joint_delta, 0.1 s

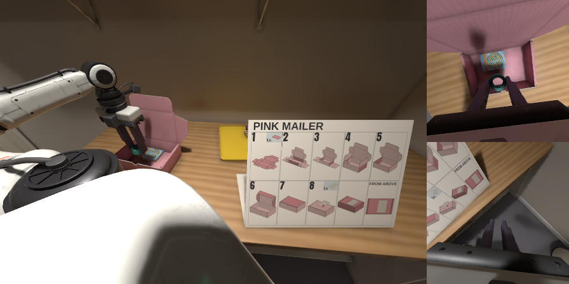R joints 108 50 -90 126 -93 84 -102, 436 -159 959, 37 8 -92, 0 -100 -9, 20. L joints 88 138 -75 121 98 -97 22, 126 569 917, 6 3 -100, 61 -80 1, 45. Torso joints 280. Base. Head 54 38. Camera 120 70 1262, 46 64 -61, 81 -58 0

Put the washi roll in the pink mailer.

R500499500500500500500500 L507519419502450564488490 B500500500
